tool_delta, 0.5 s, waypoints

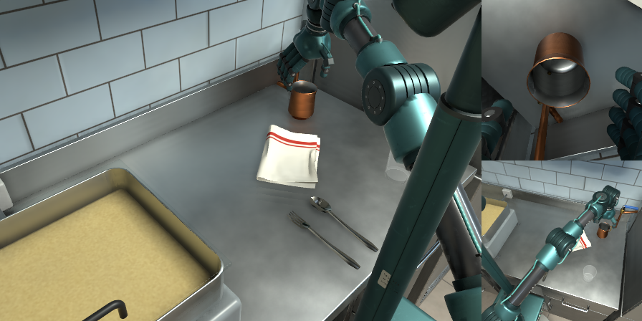R 202 566 1071, -5 98 20, -95 1 -31, 101, tips 0 -61 145, 35 58 147, 12 59 147, -12 58 147, -35 59 147. Camera 697, 2 64 77, 100 -4 0

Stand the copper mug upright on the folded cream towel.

R511498532500500500479t500512500i500489500m500488500r500490500l500489500
